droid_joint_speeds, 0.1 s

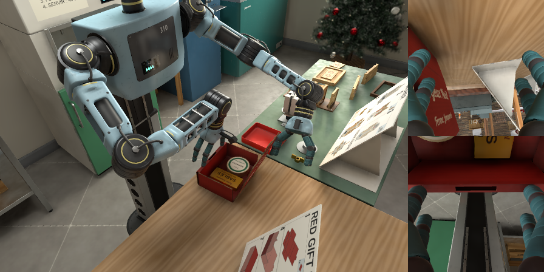R joints 53 20 -85 107 -114 93 -5, 294 1 912, -20 0 -98, 1 -100 0, 105, tips 19 -61 132, 19 60 132, -19 63 131, -19 -63 131. L joints 46 32 -53 71 -91 66 17, 557 100 932, 8 -65 -76, 99 1 10, 98, tips 18 58 131, 19 -57 131, -19 -58 131, -19 57 131. Torso joints 801. Base. Camera 718 -563 1578, -47 60 -65, 82 57 -6

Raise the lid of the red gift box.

[0.28, 0.20, 0.46, 0.49, -0.12, 0.29, 1.47, 0.18, 0.004, 0.046, 0.002, 0.000, -0.059, 0.008, 0.000, -0.061, 0.010, 0.000, 0.061, 0.010, 0.04, -0.04, -0.01, -0.09, 0.01, 0.01, -0.11, 0.12, 0.000, 0.000, 0.000, 0.000, 0.000, 0.000, 0.000, 0.000, 0.000, 0.000, 0.000, 0.000, 0.001, 0.000, 0.000, 0.00]
